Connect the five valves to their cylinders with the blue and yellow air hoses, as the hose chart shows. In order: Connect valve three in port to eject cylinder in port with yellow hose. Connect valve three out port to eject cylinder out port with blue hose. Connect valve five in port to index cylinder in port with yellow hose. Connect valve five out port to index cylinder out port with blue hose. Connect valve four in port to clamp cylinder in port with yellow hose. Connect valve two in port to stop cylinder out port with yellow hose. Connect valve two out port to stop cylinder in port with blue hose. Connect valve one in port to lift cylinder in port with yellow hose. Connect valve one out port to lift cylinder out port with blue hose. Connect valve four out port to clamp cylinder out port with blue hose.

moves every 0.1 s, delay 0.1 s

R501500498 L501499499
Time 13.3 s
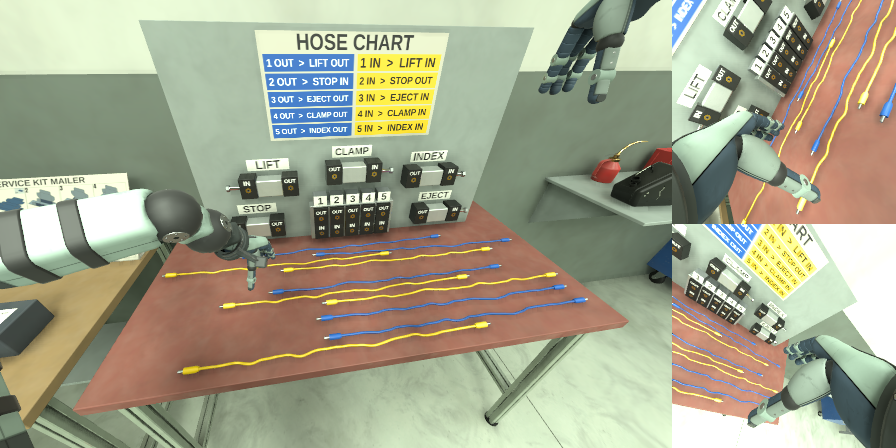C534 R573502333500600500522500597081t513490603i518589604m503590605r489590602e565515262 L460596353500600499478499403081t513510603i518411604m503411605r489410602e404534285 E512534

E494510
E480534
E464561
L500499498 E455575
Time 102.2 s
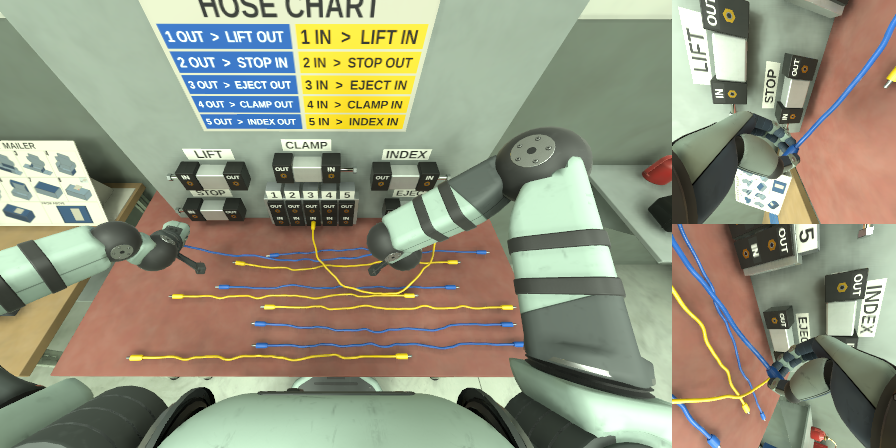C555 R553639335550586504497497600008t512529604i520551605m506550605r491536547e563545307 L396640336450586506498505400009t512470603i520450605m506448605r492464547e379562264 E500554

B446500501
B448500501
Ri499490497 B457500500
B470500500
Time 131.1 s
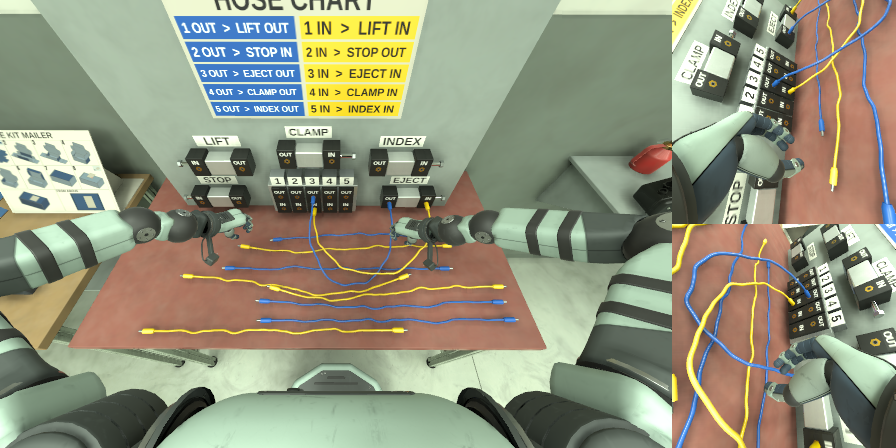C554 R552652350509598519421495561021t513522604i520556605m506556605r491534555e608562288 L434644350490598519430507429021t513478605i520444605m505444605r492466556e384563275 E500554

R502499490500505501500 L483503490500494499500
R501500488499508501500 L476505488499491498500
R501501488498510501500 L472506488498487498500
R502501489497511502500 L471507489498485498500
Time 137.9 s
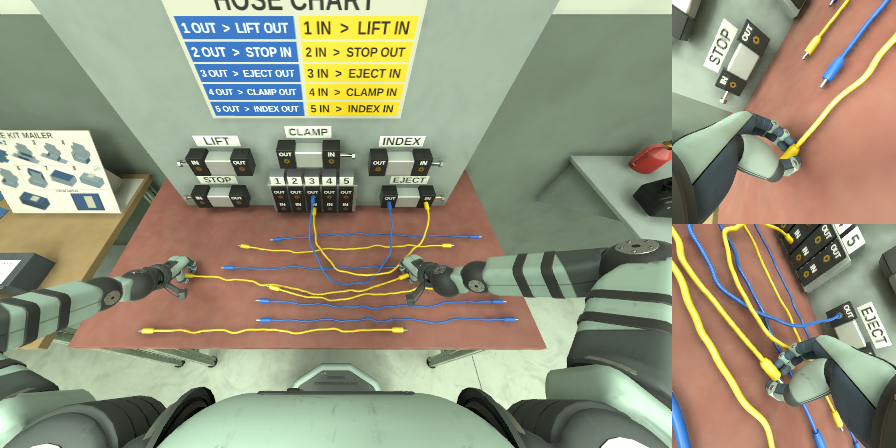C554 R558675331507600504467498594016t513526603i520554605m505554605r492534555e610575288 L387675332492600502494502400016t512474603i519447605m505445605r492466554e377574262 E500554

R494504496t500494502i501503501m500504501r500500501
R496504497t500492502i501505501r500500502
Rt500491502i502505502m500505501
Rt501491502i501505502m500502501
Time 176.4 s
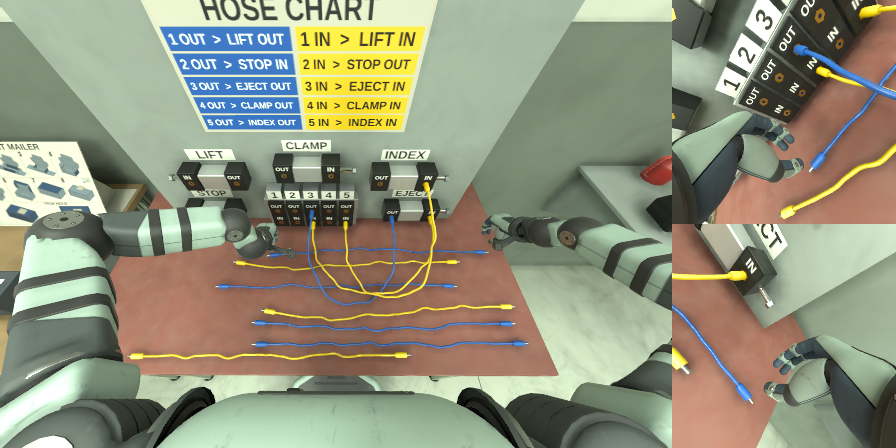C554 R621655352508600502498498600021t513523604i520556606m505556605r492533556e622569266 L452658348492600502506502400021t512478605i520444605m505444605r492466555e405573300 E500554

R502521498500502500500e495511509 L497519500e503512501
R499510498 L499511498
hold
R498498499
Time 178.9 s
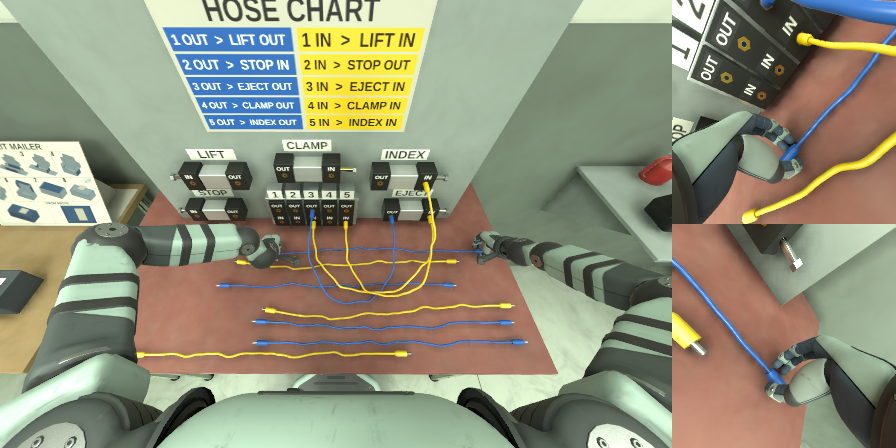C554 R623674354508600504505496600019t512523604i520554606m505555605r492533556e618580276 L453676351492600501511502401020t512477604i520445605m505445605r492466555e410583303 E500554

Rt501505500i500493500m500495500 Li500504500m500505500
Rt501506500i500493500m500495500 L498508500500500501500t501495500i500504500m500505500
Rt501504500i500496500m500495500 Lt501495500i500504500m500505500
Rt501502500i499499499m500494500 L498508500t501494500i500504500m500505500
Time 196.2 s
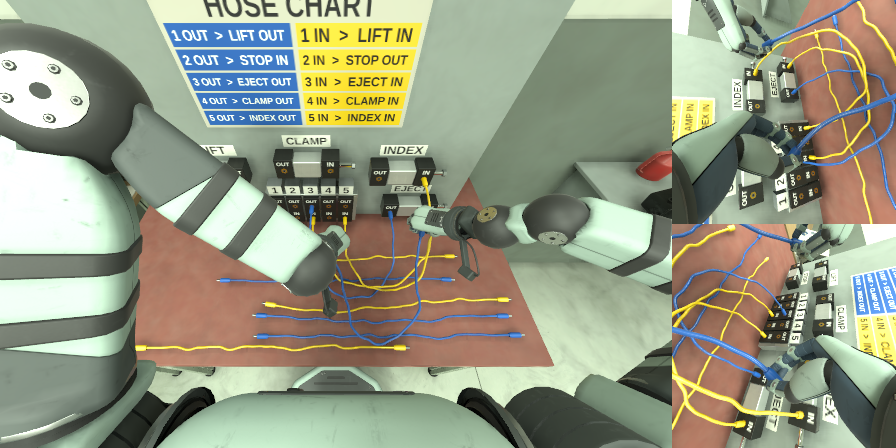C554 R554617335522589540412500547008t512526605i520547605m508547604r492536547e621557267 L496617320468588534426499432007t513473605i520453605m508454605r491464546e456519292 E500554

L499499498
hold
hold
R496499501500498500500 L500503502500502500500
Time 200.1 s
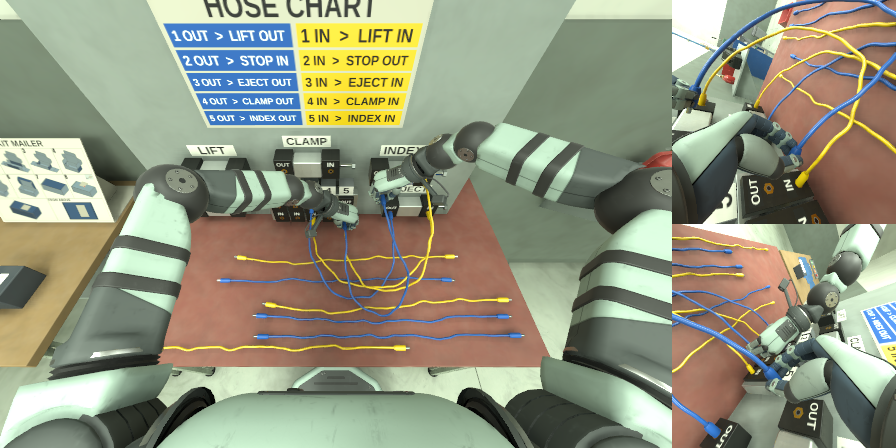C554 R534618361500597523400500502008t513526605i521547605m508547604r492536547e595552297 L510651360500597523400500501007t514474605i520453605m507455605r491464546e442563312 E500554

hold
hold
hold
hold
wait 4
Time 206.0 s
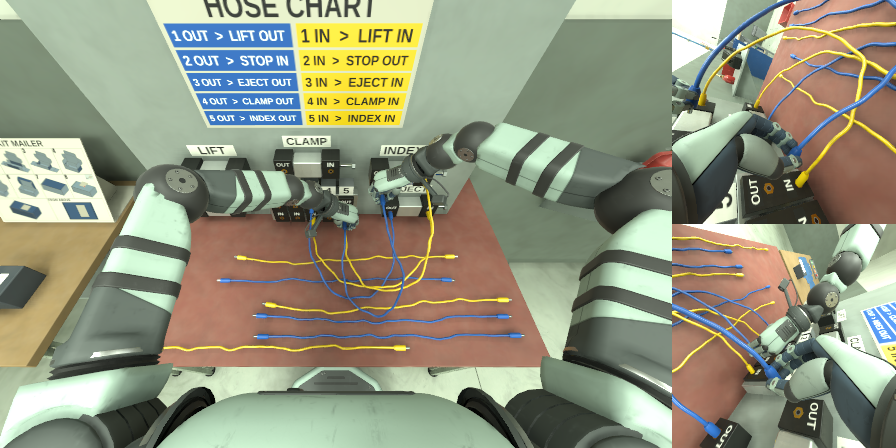C554 R534618361500597523400500502008t513528605i521548605m504548605r492536547e595552297 L510651360500597523400500501007t512474605i520454605m508454605r491464546e442563312 E500554

hold
hold
Rt500523491i497491497m500489495 Lt503476490i498507497
hold
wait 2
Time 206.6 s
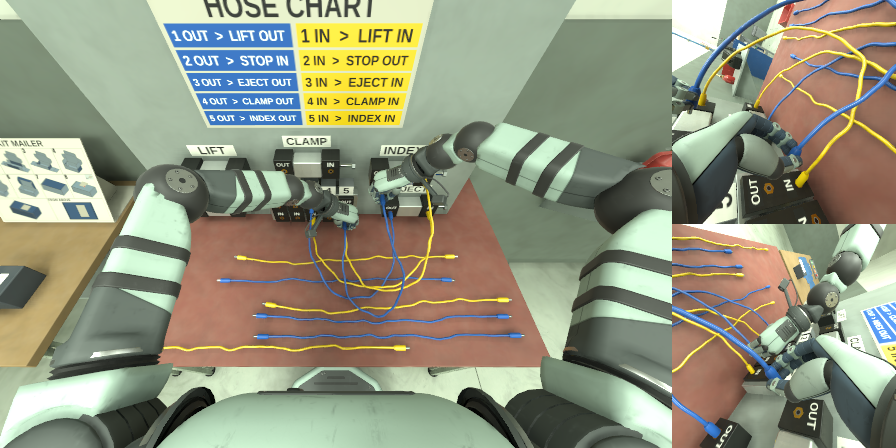C554 R534618361500597523400500502008t512528605i521549606m504548605r492536547e595552297 L510651360500597523400500501007t513474605i520454605m508454605r491464546e442563312 E500554

hold
hold
hold
Rt501522491i498490496m500488494
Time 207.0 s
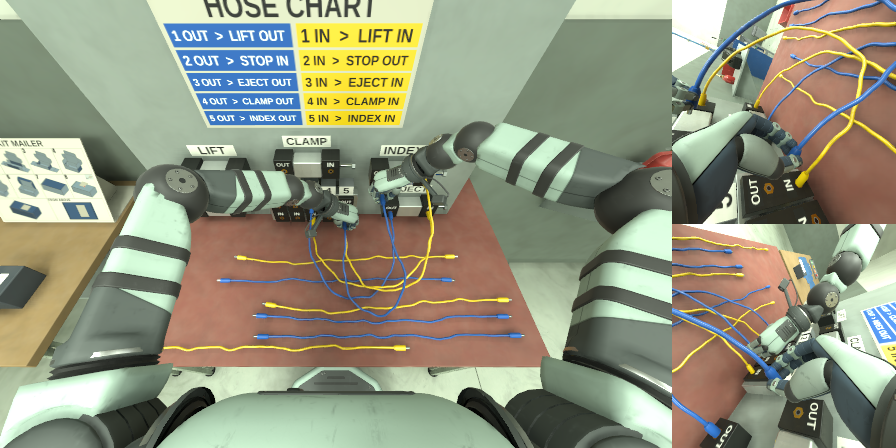C554 R534618361500597523400500502008t512528605i521548606m504548605r492536547e595552297 L510651360500597523400500501007t513474605i520453605m508454605r491464546e442563312 E500554

hold
hold
hold
Ri498491497m499487493
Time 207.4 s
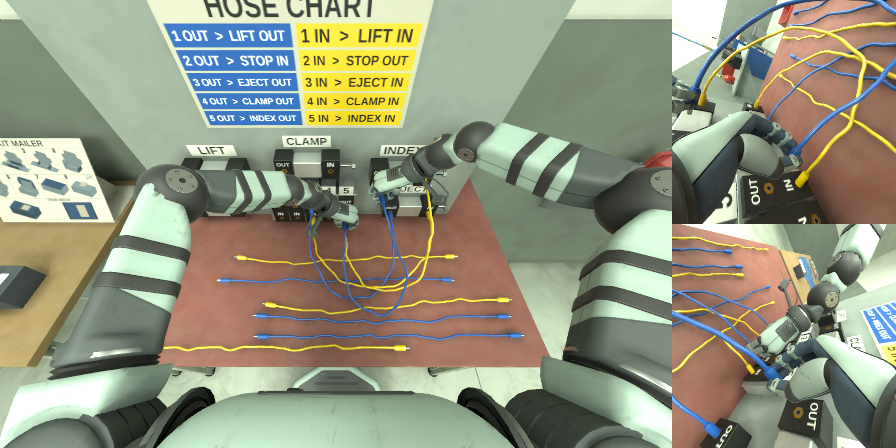C554 R534618361500597523400500502008t511528605i521548605m505548605r492536547e595552297 L510651360500597523400500501007t513474605i520453605m508454605r491464546e442563312 E500554

hold
hold
hold
Lt503476491m496515491
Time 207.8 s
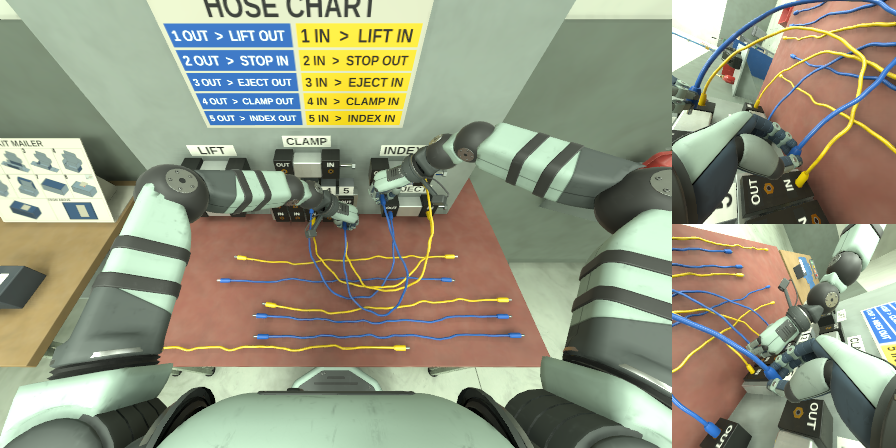C554 R534618361500597523400500502008t511528605i521548606m506548605r492536547e595552297 L510651360500597523400500501007t513474605i520453605m508454605r491464546e442563312 E500554

hold
hold
hold
Lm498513492
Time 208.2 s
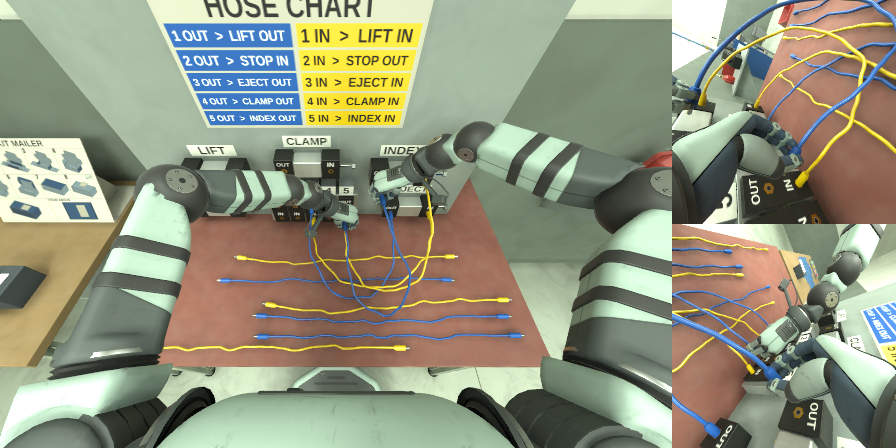C554 R534618361500597523400500502008t511528605i521548606m506548605r492536547e595552297 L510651360500597523400500501007t514474605i520453605m506455604r491464546e442563312 E500554

hold
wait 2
Lt500476491
hold
hold
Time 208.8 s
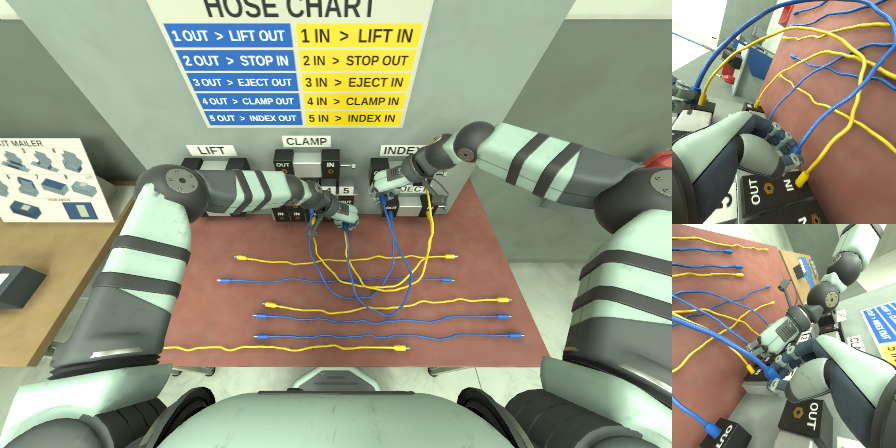C554 R534618361500597523400500502008t511528605i521548606m506548605r492536547e595552297 L510651360500597523400500501007t515474605i520453605m506455604r491464546e442563312 E500554

R499499504501502500500 L499499504499501500500
R500500512504504500500 L500498512497503500500
R500500518506505500500e493506506 L500498517496504500500
R501501519506505500500e494509506 L500498518496504500500t499476490m498512493
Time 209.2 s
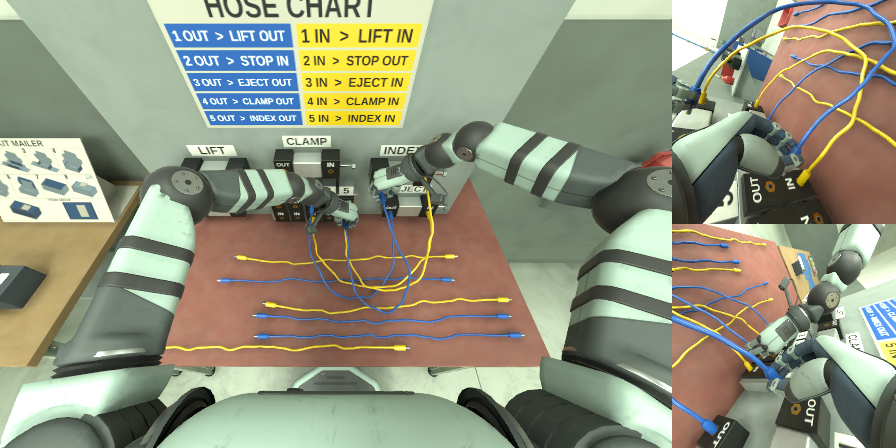C554 R534618364501597526400500505008t511528605i521548606m506548605r492536547e595552297 L510651363501598521400500504007t514474605i520453605m506455604r491464546e444564313 E500554

R500500517504504500500 L500498516497503500500
R499499515 L500498513
R499500509501501499500m499486492 L499499508
R498500503 L499500502500500500500
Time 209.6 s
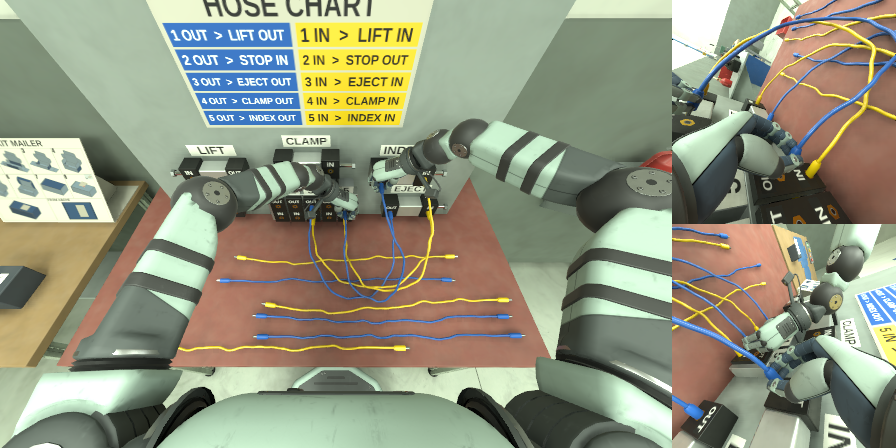C554 R534618372502595531401499510008t511528605i521548606m506548605r492536547e591554299 L510650370502599516400500508007t514474605i520453605m508455605r491464546e451569312 E500554

R497500500 L500500500
Ri498493497m496485491
hold
Rt503523491m498486492
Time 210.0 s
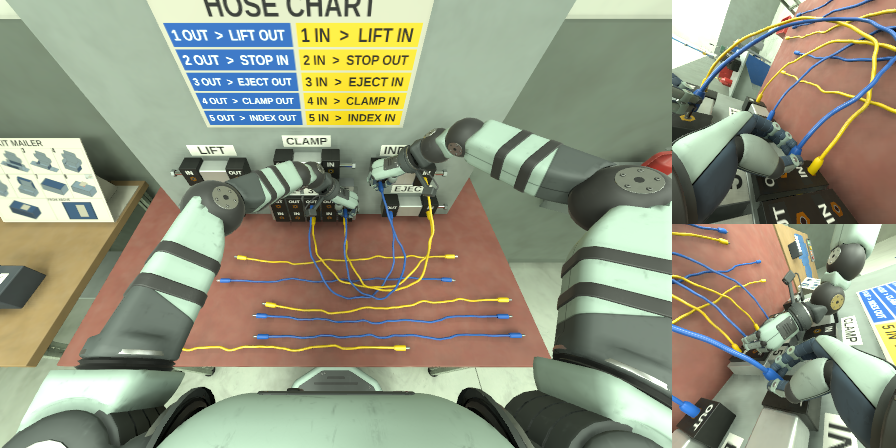C554 R534619374503595532401500511008t510527605i521547605m506548605r492536547e590554300 L511651372501599516400500508007t514474605i520453605m508455605r491464546e453571313 E500554

Ri497492497m503490495
hold
hold
Rt501522491i498490496m501488494 L499498497
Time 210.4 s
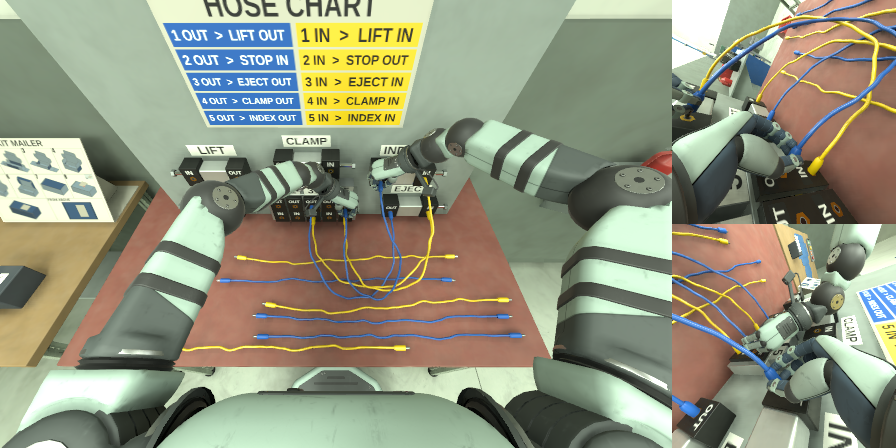C554 R534619374503595532401500511008t511528605i520548606m504547604r492536547e590554300 L511651372501599516400500508007t514474605i520453605m508455605r491464546e453571312 E500554

hold
hold
Rt502522492i498492497m497486493
hold
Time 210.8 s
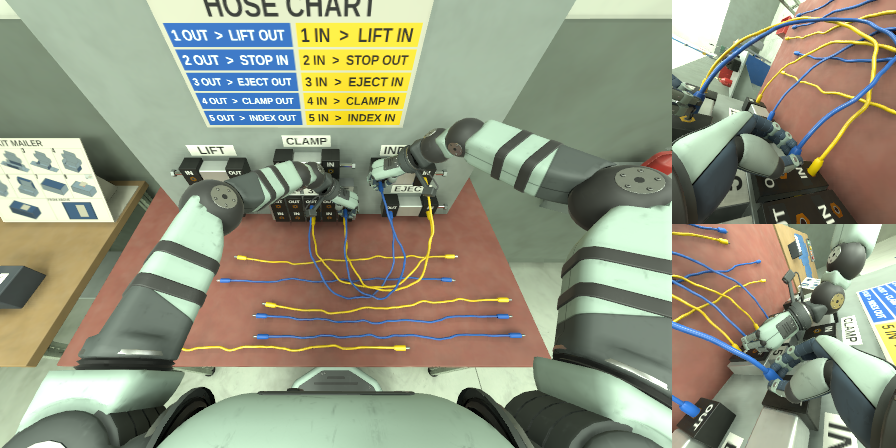C554 R534619374503595532401500511007t510528604i521546605m508548605r492536547e590554300 L511650371501599516400500508007t514474605i520453605m508455605r491464546e453571313 E500554

hold
Rt504523491m497486492
hold
Rt505523491i498493497m499487493
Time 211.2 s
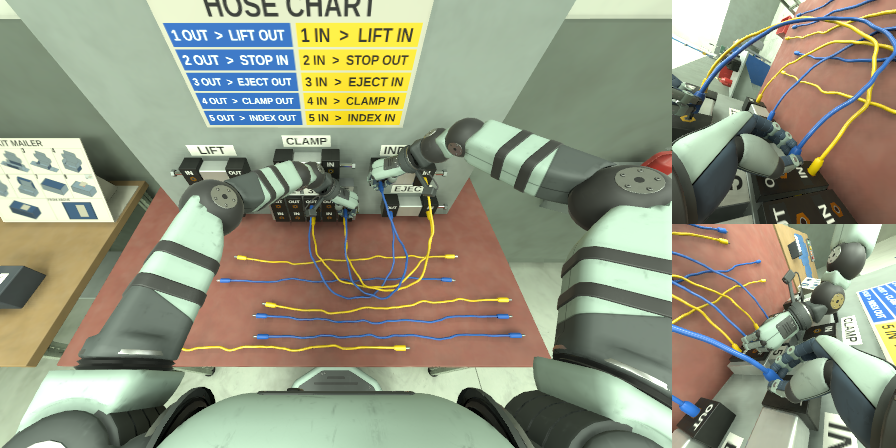C554 R534619374503595532401500510007t510527605i521547605m502547605r492536547e590554300 L511650372501599516400500508007t514474605i520453605m508455605r491464546e453571313 E500554

Rt503523491m504490495
hold
Rt501522491i497490496
Rm500489493
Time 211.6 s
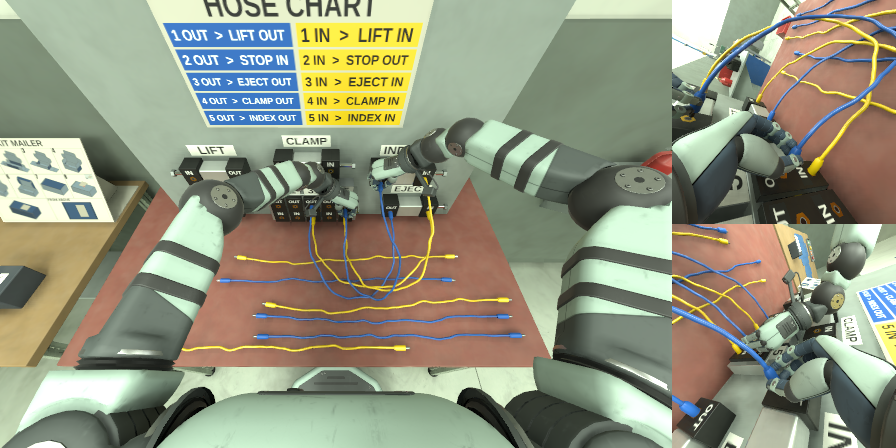C554 R534619374503595532401500511007t512528605i521548606m504547605r492536547e590554300 L511650372501599516400500508007t514474605i520453605m508455605r491464546e453571313 E500554

R499498498500503500500
R499497498500510500500
R499496498500512500500
R498498498500507500500
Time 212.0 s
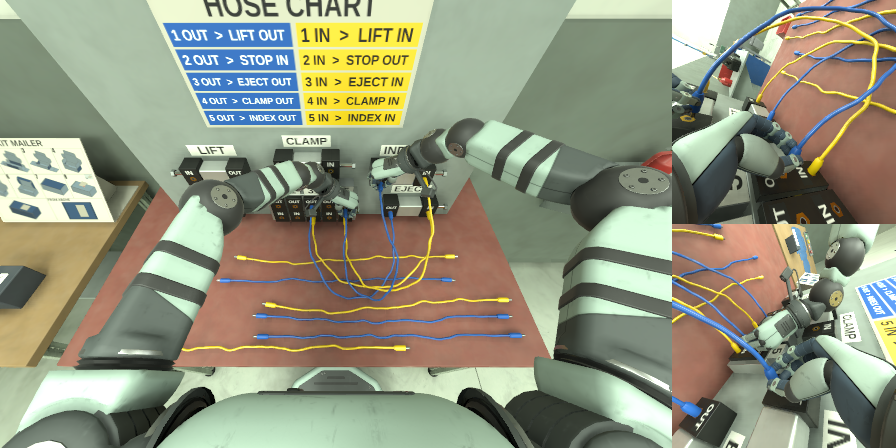C554 R534618374506595531402500520006t511528604i520548606m502546604r492536547e592554299 L511650372501599516400500508007t514474605i520453605m508455605r491464546e453571312 E500554

Rt501521491i498489495m502490495
hold
hold
Rt504517492i497493497m500494497
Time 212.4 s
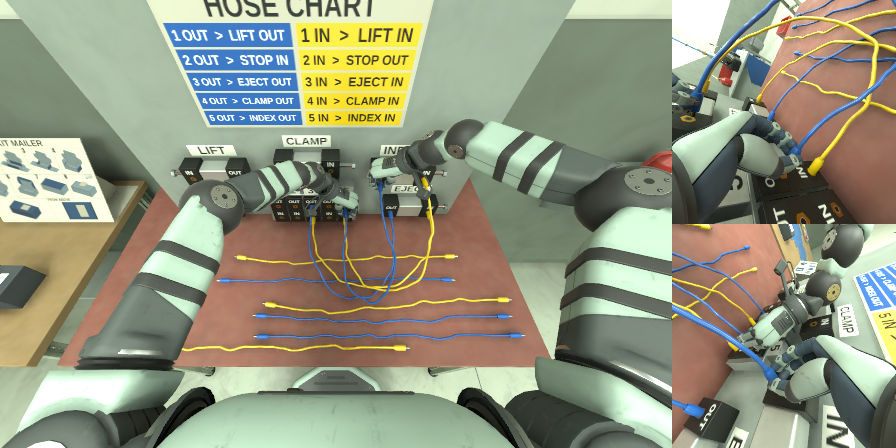C554 R534618374507595531403500523000t511534602i520544604m504543603r492536547e592554299 L511650372501599516400500508007t514474605i520453605m508455605r491464546e453571313 E500554

Rt503513495i498496499m500495498r500501499
Rt501492504i500505503m501504503r500498506
Rt501495504i501501502m501500503r500498508
Rt501499503i501498501m500498502
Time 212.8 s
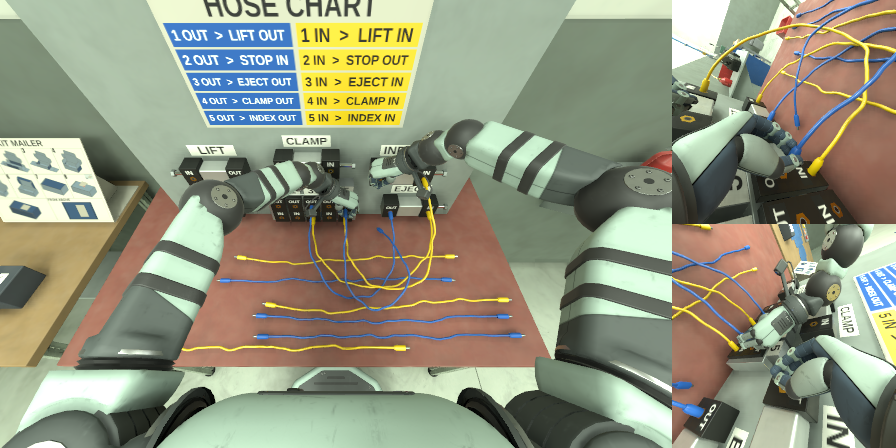C554 R533618374507595531403500523000t512537602i519543604m505544604r492535548e591554299 L511650372501599516400500508007t514474605i520453605m508455605r491464546e453571313 E500554

Rt500502500i500498500m499500500
Rt501511496i499494498m499495497r499500500
Rt502519492i497490496m499490495r500500498
Rt503521491i497489496m499489495 L500501499502502500500
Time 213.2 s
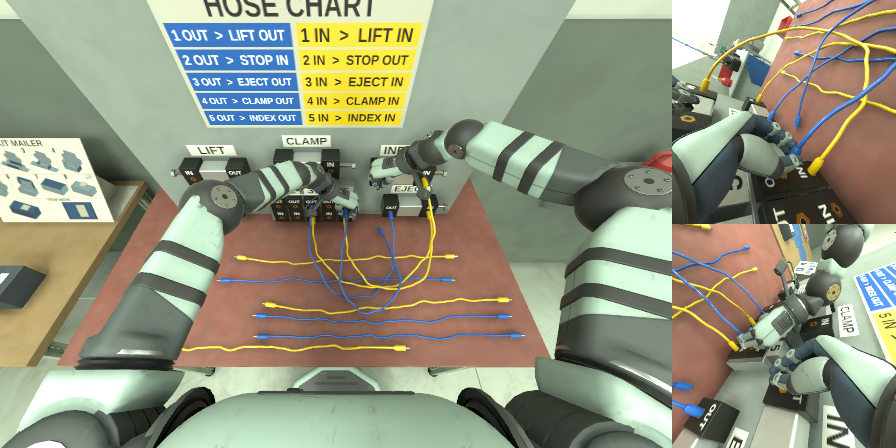C554 R534618374507595531403500523000t513537604i520542605m505542605r491534555e592554299 L511650372501599516400500508007t514474605i520453605m508455605r491464546e453571313 E500554

Rt502511496i498494498m500494498r500500498 L500502499502503500500
Rt500501500i500498499m501500500r500500498
Rt499499500i500499500m499501501r500500498 L500499498
Rr500501499
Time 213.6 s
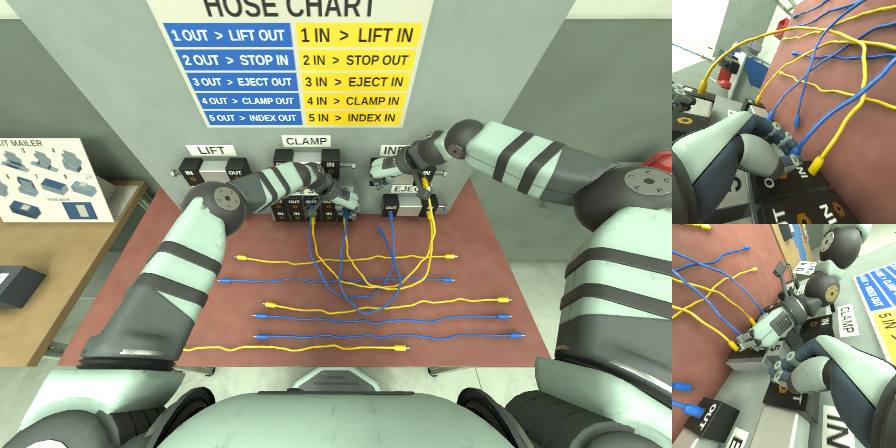C554 R534618374507595531403500523000t513537604i520541605m505541605r492534552e592554299 L511651372502598518401500511007t514474605i520453605m508455605r491464546e454571312 E500554

Rr500500501
hold
Rm500500499
Rr500500501
Rt500502499
Rt500503499m500499500
Rr500500499
Rt500503499 L500500500
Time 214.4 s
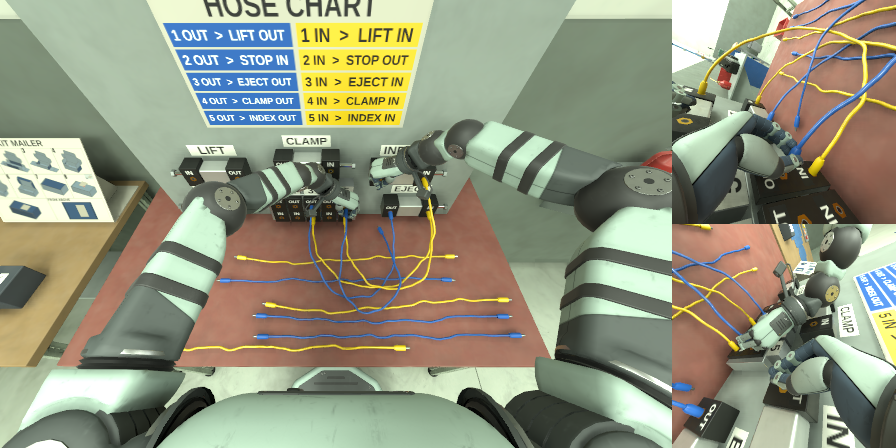C554 R534618374507595531403500523000t513537604i520542606m505542605r492534553e592554299 L511651372502598518401500511007t514474605i520453605m508455605r491464546e454571312 E500554

L500501502
L500500502501501500500
L499499500
L499499499500500500500
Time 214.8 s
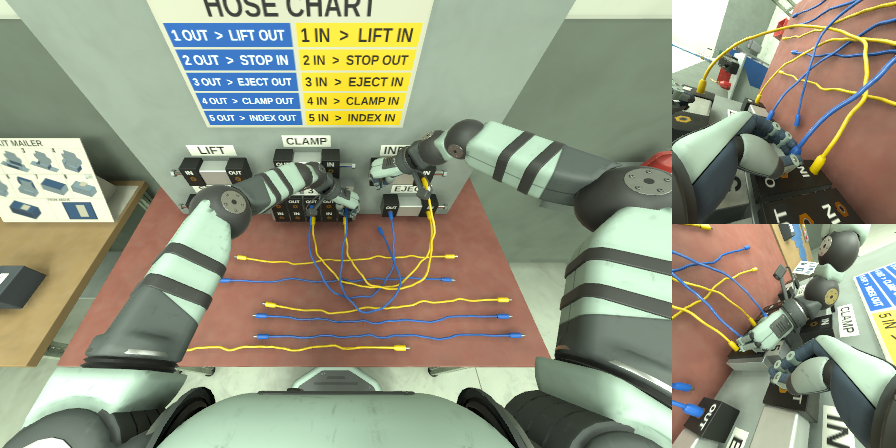C554 R534618374507595531403500523000t513537604i520542606m505542605r492534552e592554300 L511652373502598518401500512007t514474605i520453605m507455605r491464546e455573312 E500554

Lt498476490
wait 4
Rt500502499
hold
hold
Rt500503499
Rr500501499 Lt499472488i499509497m496514492
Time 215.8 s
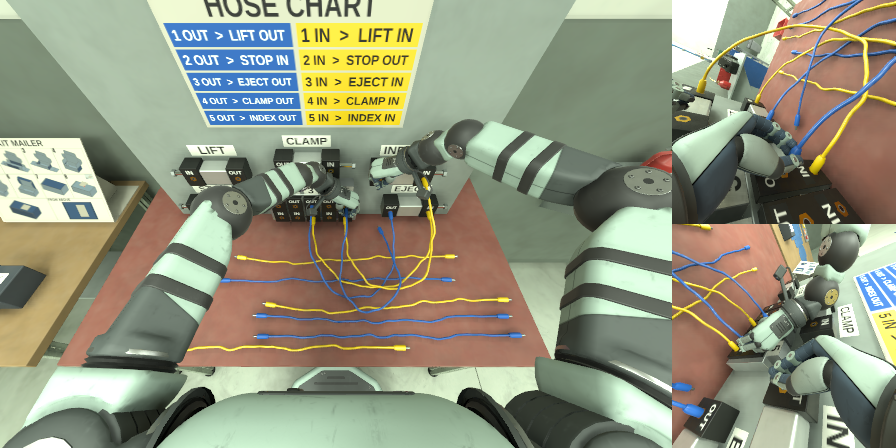C554 R534618374507595531403500523000t513537604i520542606m505541605r492534552e592554300 L511652373502598518401500511007t514474605i520453605m507455605r491464546e456573312 E500554

L498498500501500500500t500470486i498510496m496515491
L498497500
L498497501501500500500t500470486
L497497502502500500500m497516490
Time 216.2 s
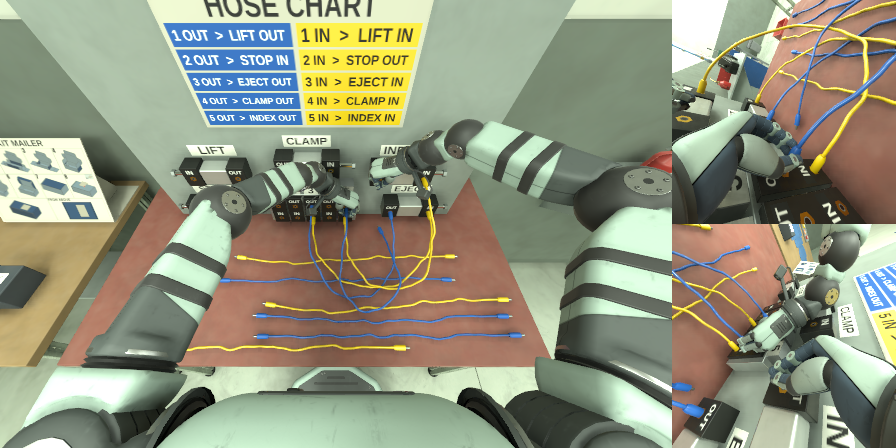C554 R534618374507595531403500523000t513537604i520542606m505541605r492535551e591554300 L511651374502598519401500512007t514473605i520453605m507454605r491464546e456573313 E500554

L497497503503500500500
L497497505504500500500
L497498505504500500500
L497498506504499499500t499471487i498512495
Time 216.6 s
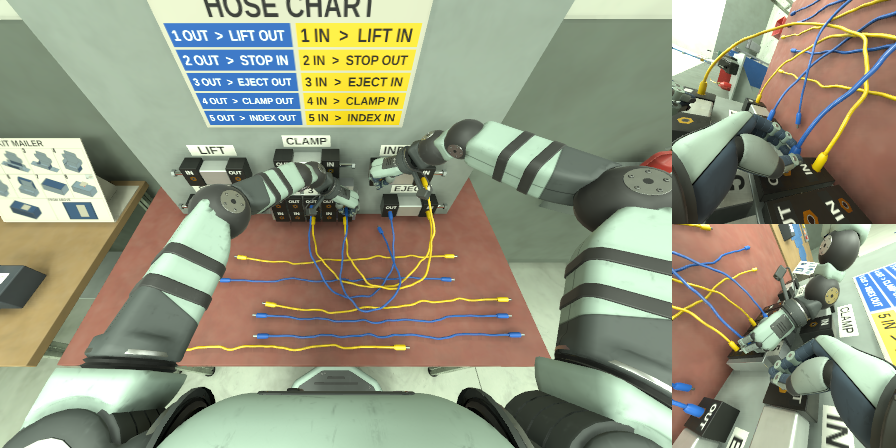C554 R534618374507595531403500523000t513537604i520542606m505541605r492535551e591554300 L511651375502597522401499512007t514473604i520452605m506454605r491464546e455573313 E500554

L497498506
hold
L497499504500500500500
L497499503499500500500
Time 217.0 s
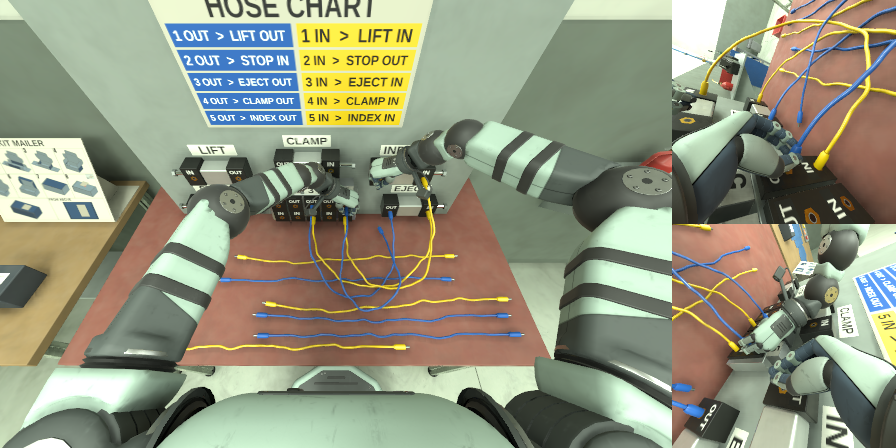C554 R534618374507595531403500523000t513537604i520542606m505541605r492535551e591554301 L511651376503597523401500512007t515472604i521452605m506454605r491464546e455573313 E500554

hold
hold
L497499502t499473488m498515491
L497499500t498486495i498506498m499508496
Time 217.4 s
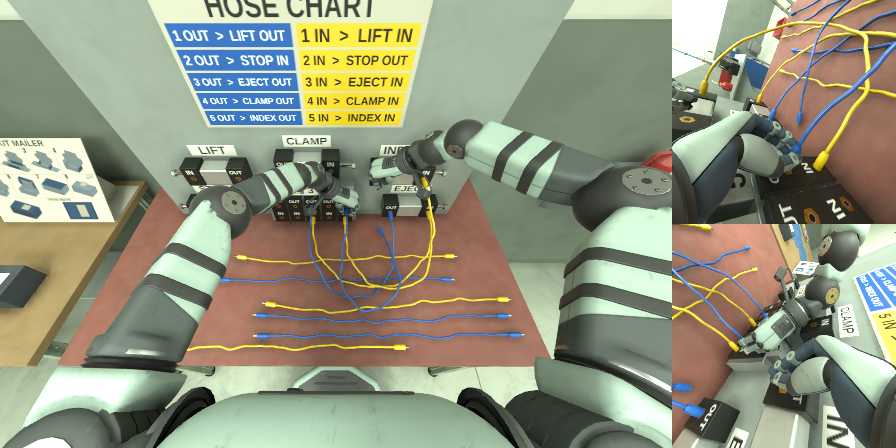C554 R534618374507595531403500523000t513537604i520542606m505541605r492535551e591554300 L511651375503598522401500513007t515472605i521452605m506454605r491464546e455574313 E500554

L498499498501499500500t500501500i500499500m499500500
L497500498503497500500
L496500498505496500500i500499500m500499500
Rm499500500 L496501497507494500500t500500499i500499500
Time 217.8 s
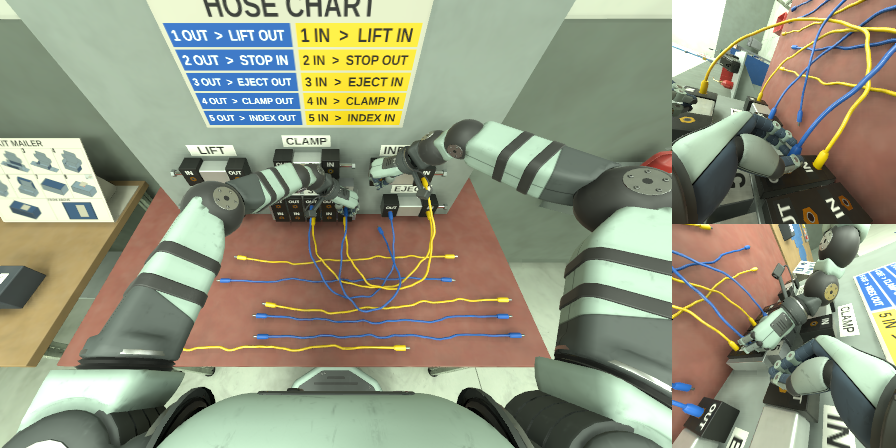C554 R533618374507595531403500523000t513537604i520542606m505541605r492535551e591554300 L511651374502597526400500509011t515474605i521450606m505452606r491464546e452570313 E500554

L495502496509493500500t500501500i500499500m500499499
L496502496507495500500t500505500i500495500m500495499r500500501
L497501498504497500500t499504500m500493499r500501504
Lt498501500i499496500m500494500
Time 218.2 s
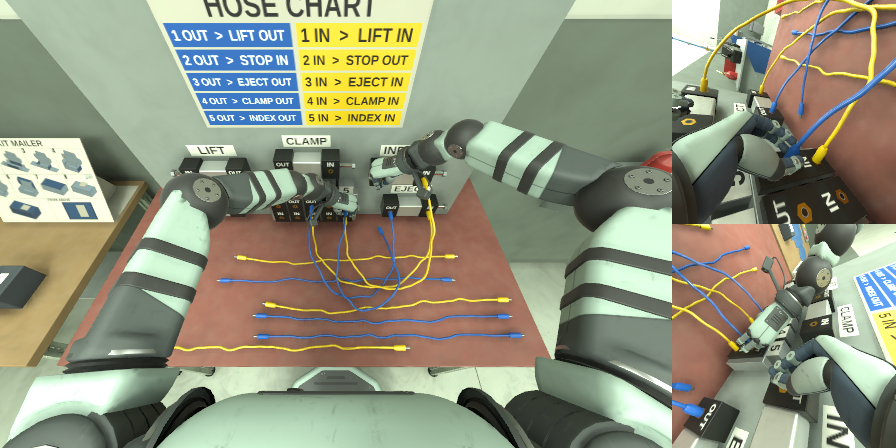C554 R534618374507595531403500523000t512537604i520542606m504542605r492535551e591554300 L510652374500594535400499501017t515477605i521447606m505448605r491464547e448567313 E500554

Lr500501504
L499499498m500500501r501501504
Rm501499499 Lm500501500r501501504
Lr500501503
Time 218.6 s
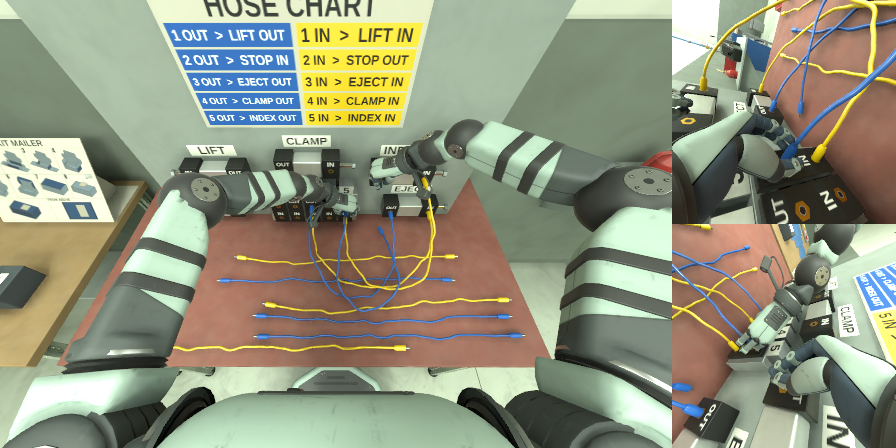C554 R534618374507595531403500523000t512537604i520542606m504542605r492535551e592554299 L509652374499593536400499501020t513477605i520445606m505444605r492466553e447567313 E500554

Lm500501500r500501502
L500499498500500499500t500497500i500504500m500502500
L500499497t500495500i500506500m500505500
L500500497499500499500t500495500i500506500m500505500
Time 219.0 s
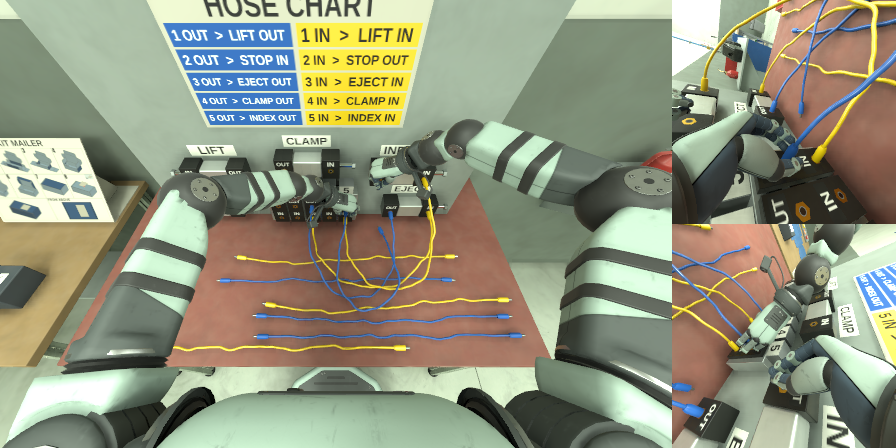C554 R534618374507595531403500523000t513537604i520542606m504542605r492535551e592554299 L510652374500593536400500501017t513476605i520447606m505446605r492466555e447567313 E500554

Lt500495500i500507500m500505500
L499499498t500497500i500507500m500499500
Lt500496499i499503499m500502499
Lt502481493i498509496m499509496r500499499
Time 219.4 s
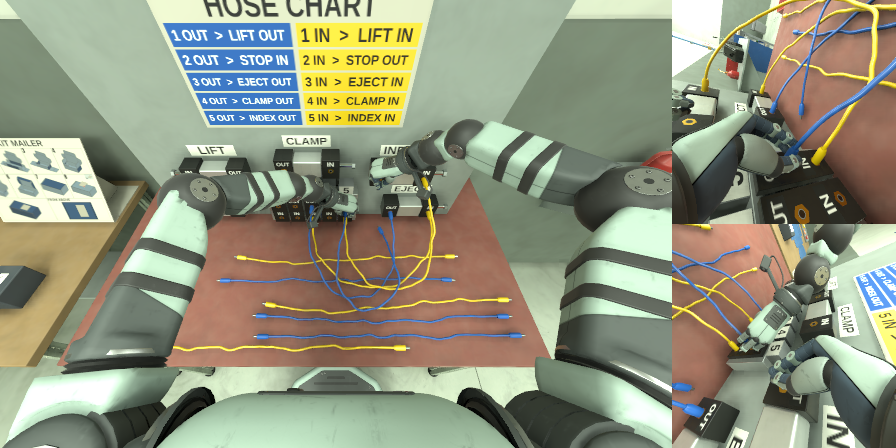C554 R534618374507595531403500523000t513537604i520542606m504542605r492535551e591554299 L510652373501594535400500501011t513473605i521452607m505448606r492467555e447567313 E500554

Lt504468484i496515492m499516492r500500497
Lt506464479i496519490m499518490
L499498498r500500498
L499497499t506465480i497520490m499519490r500500498
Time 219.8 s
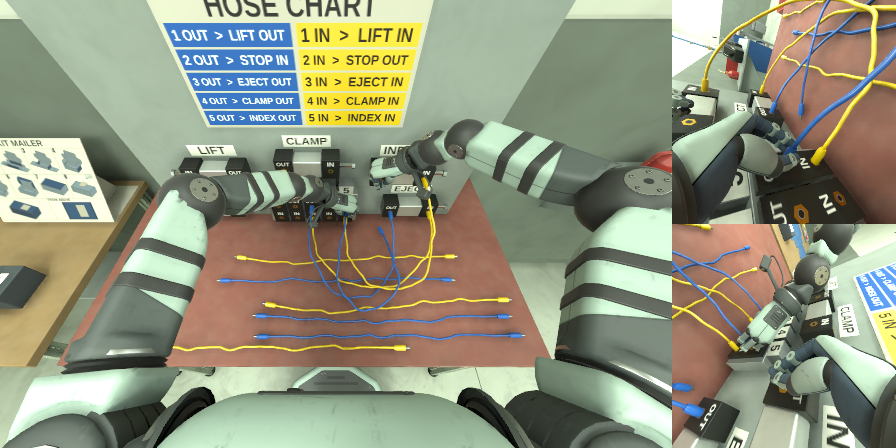C554 R534618374507595531403500523000t513537604i520542606m504542605r492535551e591554300 L510652373501594535400500501006t512470604i519452606m505449605r492466553e447567313 E500554

L499497500500501500500r500500498
L499497501500502500500t506465479i496521490r500500498
Rt500502498 L499498503501502500500
L498498504501502500500r500500498
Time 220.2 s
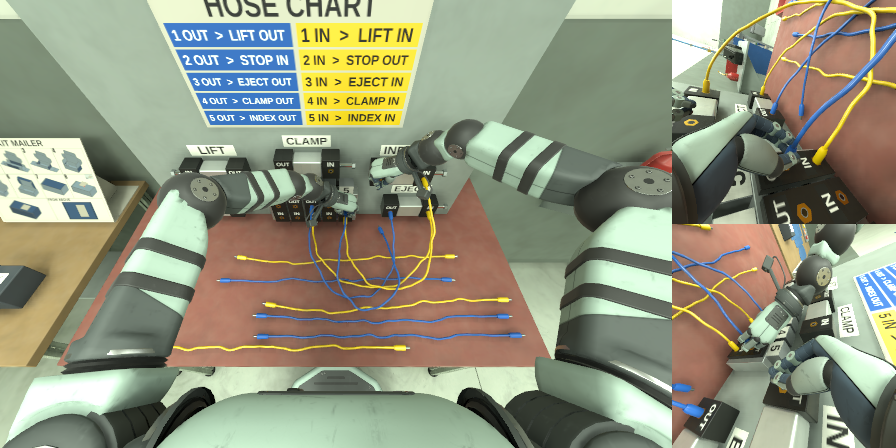C554 R534618374507595531403500523000t513537604i520542606m504542605r492535551e592554300 L510651374501594535400500503006t513469604i521452606m505449605r492466550e447567313 E500554

hold
hold
Lm499520489r500499499
hold
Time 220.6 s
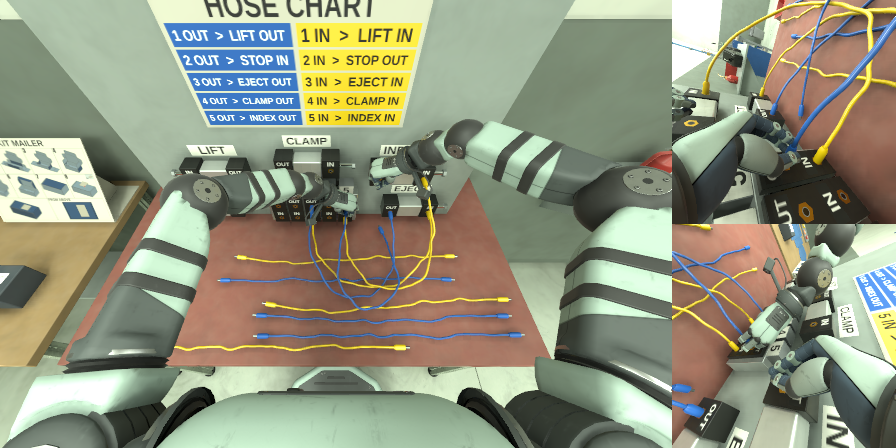C554 R534618374507595531403500523000t513536603i520542606m504541605r492535551e591554300 L510651374502594535400500505006t514469604i521452606m505449605r492466548e448568313 E500554

hold
hold
L498498503r500499499
hold
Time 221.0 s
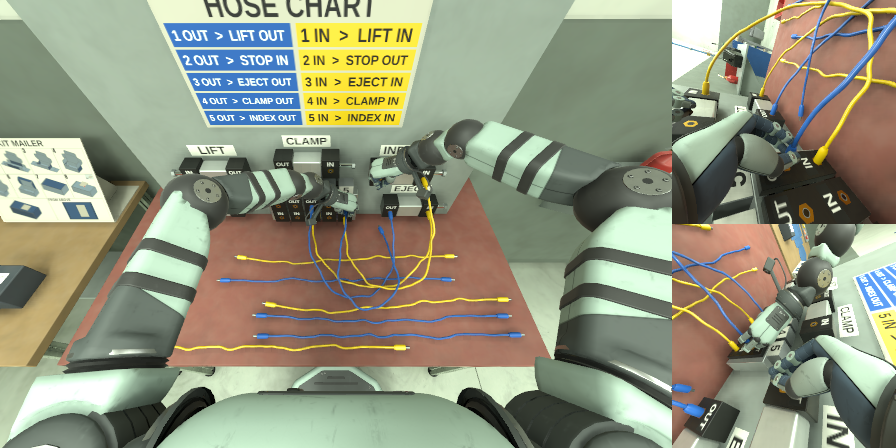C554 R534618374507595531403500523000t513536603i520542606m504541605r492535551e591554300 L510651374502594535400500505006t514469604i521452606m504450605r492465548e448568313 E500554

L497498504
L497499505
L497499506
L497498508501500500500
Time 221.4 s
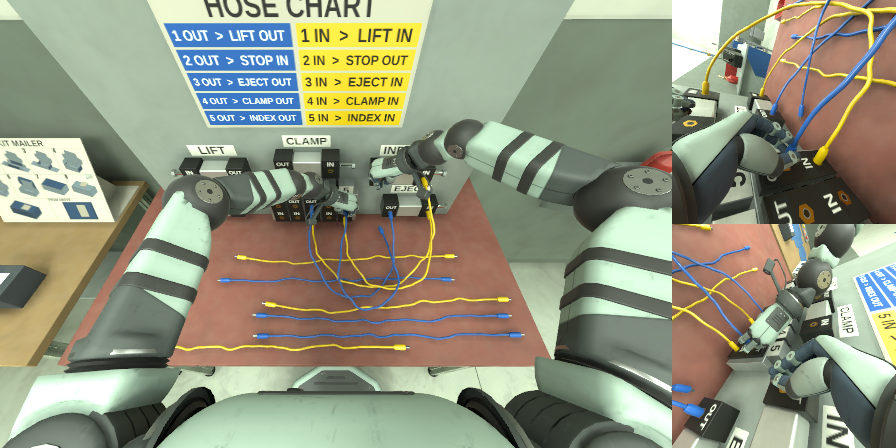C554 R534618374507595531403500523000t513536603i520542606m504541605r492535551e591554300 L510652375502594534400500505006t514469604i521452606m504450605r492464547e448568313 E500554

Ri500499499 L496498508
L496498508501500500500
L495498509
hold
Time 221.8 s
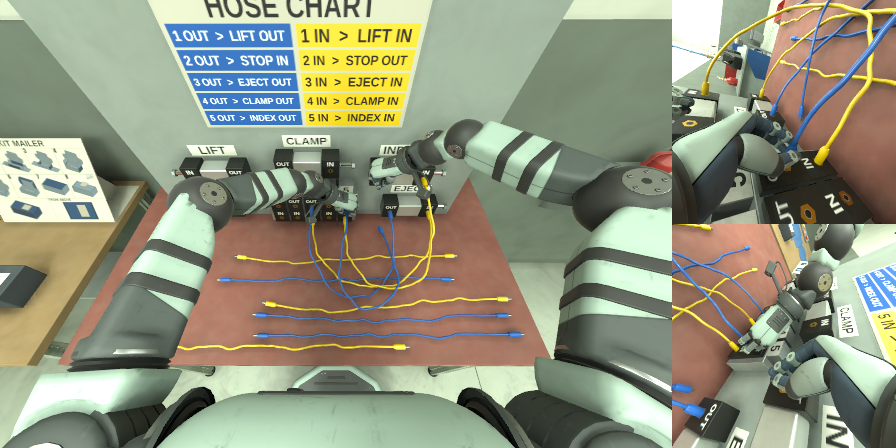C554 R534618374507595531403500523000t512536603i520540605m504541605r492535551e591554301 L510652376503594534400500507005t516469604i521451606m504450605r492464547e449570314 E500554

L495498508
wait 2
L494498508502499500500
L493498509502500500500
Rt500503499 L493498510502501500500
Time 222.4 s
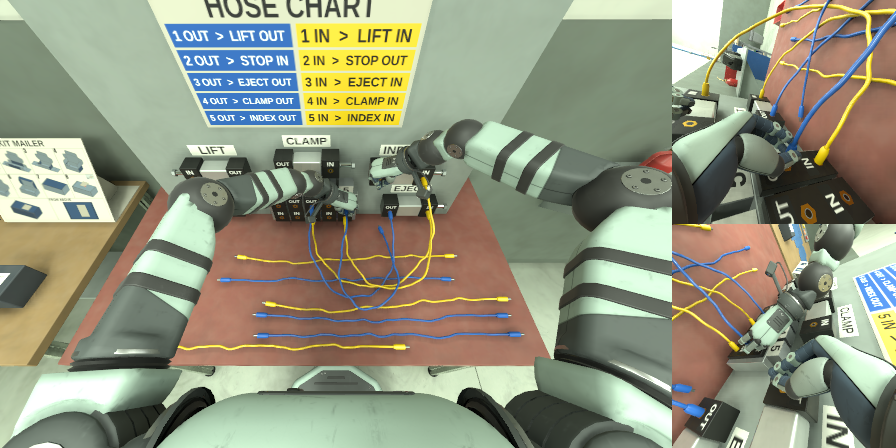C554 R533618375507595531403500523000t512536603i520540605m504541605r492535551e591554301 L510652376503594534400500508005t516469604i521451606m504450605r492464547e449570314 E500554

L493498511
L493497511
Ri501501500 L493497511502499500500
hold
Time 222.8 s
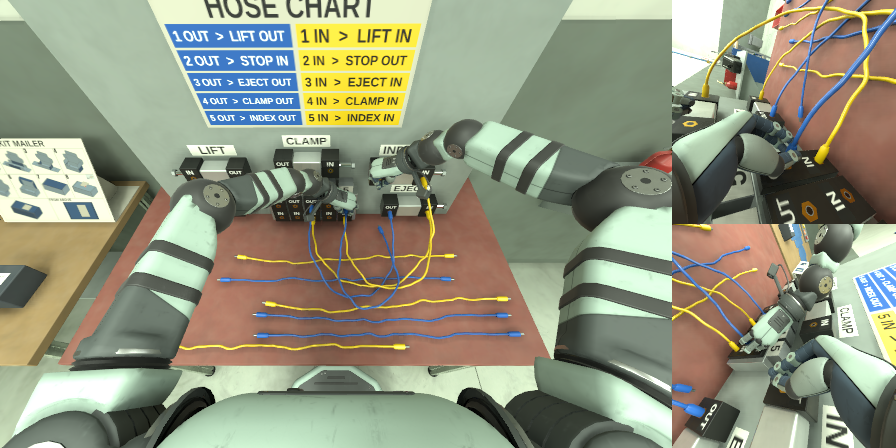C554 R533618375507595531403500523000t512536603i520540605m504541605r492535551e591554301 L509651377504594534401500510006t516469604i521451606m504450605r492464547e449570314 E500554

L494498508
hold
hold
Rt500502499
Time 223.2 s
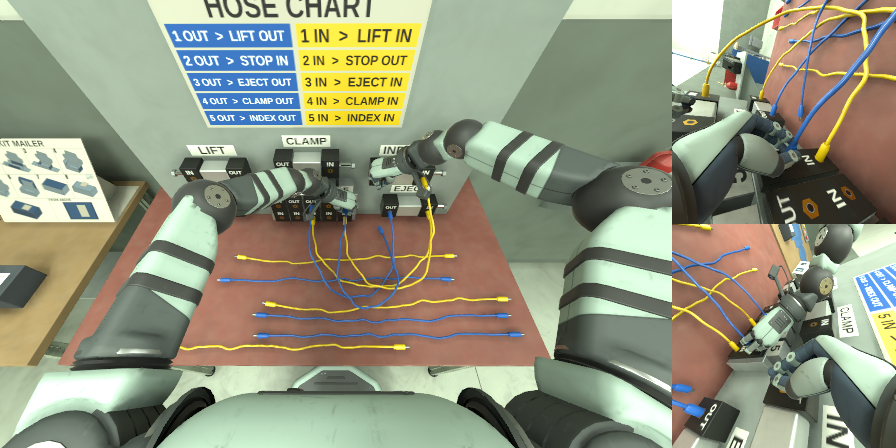C554 R533618374507595531403500523000t512536603i521540605m504541605r492535551e591554301 L509652377504594534401500511006t516469604i521451606m504450605r492464547e450571314 E500554

hold
hold
L495498505
Rt500503499 L495498502
L496499500
